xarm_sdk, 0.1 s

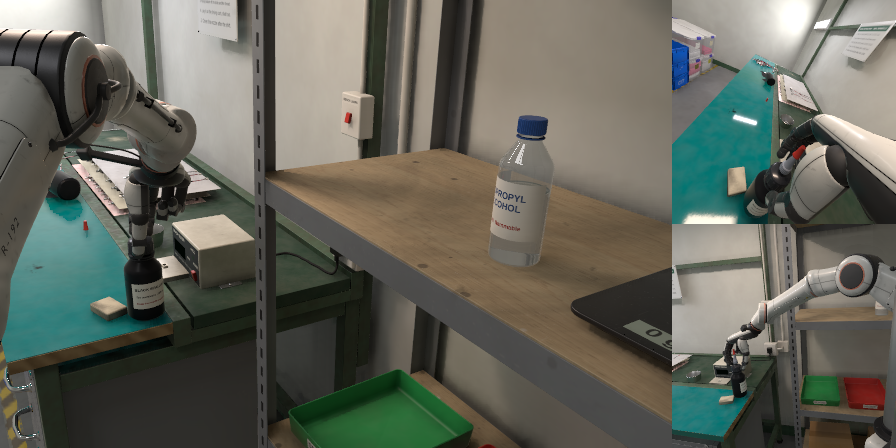R -230 802 166, -18 2 -98, -43 90 10, 59, tips 22 26 177, 34 106 178, 9 107 178, -14 57 94, -30 55 85. Camera 368 -183 625, -20 91 -36, 97 23 3
arm.set_servo_cartesian([-230.0, 802.1, 166.5, 174.3, -8.9, -153.3])
arm.set_gripper_position(366)
arm.move_thumb(21.6, 26.4, 176.6)
arm.move_index(34.0, 106.2, 177.7)
arm.move_middle(8.5, 106.8, 177.8)
arm.move_ring(-13.9, 57.4, 93.8)
arm.move_little(-30.4, 55.4, 84.8)

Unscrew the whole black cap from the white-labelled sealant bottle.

arm.set_servo_cartesian([-229.8, 801.4, 166.5, 174.9, -12.7, -161.4])
arm.set_gripper_position(364)
arm.move_thumb(21.6, 26.5, 176.6)
arm.move_index(34.0, 105.4, 177.6)
arm.move_middle(8.5, 107.2, 177.7)
arm.move_ring(-13.9, 57.4, 93.0)
arm.move_little(-29.4, 55.5, 84.2)
